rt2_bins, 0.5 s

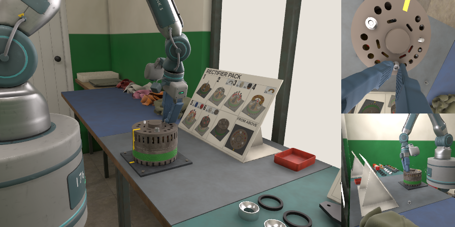R 412 245 133, -9 24 -97, -36 90 26, 12. Camera 328 -631 399, 10 96 -27, 99 -11 0

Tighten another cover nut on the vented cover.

0 130 126 128 128 128 57 230
